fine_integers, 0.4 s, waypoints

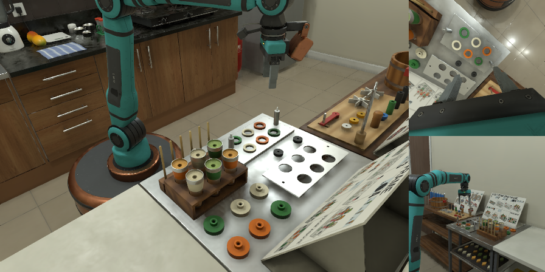R 723 32 215, -1 0 -100, -55 83 0, 73. Camera 997 -751 570, -46 69 -56, 85 52 -5
72304,3175,21520,9023,-30037,-19,7316

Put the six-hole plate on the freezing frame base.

80839,-1612,13914,14020,-28075,89,5825
